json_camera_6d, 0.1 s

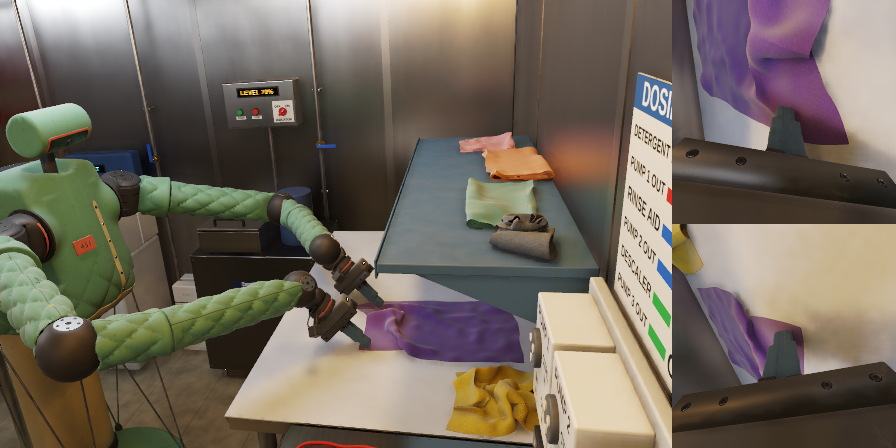R 71 285 1334, 76 63 18, -65 69 31, 0. L 118 216 1514, 72 70 -1, -60 63 49, 0. Base. Camera 1646, -8 -94 -34
{"right": {"position": [0.071, 0.285, 1.334], "rotation": [-0.073, 0.350, -0.934, -0.649, 0.695, 0.311], "gripper": 0.000}, "left": {"position": [0.118, 0.216, 1.514], "rotation": [-0.350, 0.348, -0.870, -0.603, 0.627, 0.493], "gripper": 0.000}, "base": [0.000, 0.000, 0.000]}

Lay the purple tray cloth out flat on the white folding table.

{"right": {"position": [0.059, 0.287, 1.337], "rotation": [-0.073, 0.350, -0.934, -0.652, 0.692, 0.310], "gripper": 0.000}, "left": {"position": [0.116, 0.215, 1.517], "rotation": [-0.349, 0.347, -0.870, -0.606, 0.625, 0.492], "gripper": 0.000}, "base": [0.000, 0.000, 0.000]}
